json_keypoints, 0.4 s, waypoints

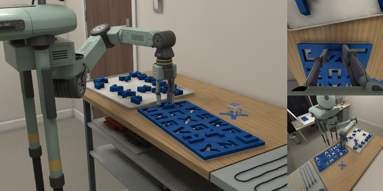R 582 -128 43, 0 0 -100, 99 -10 0, 40. Base. Camera -225 -1324 517, 49 82 -30, 86 -51 -2
{"arm": {"points": [581.9, -127.6, 162.7, 552.6, -124.6, 42.5, 612.1, -130.8, 42.8]}, "base": [0.0, 0.0, 0.000]}

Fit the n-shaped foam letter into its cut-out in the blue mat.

{"arm": {"points": [581.9, -127.7, 156.5, 543.1, -123.7, 36.4, 621.6, -131.7, 36.7]}}
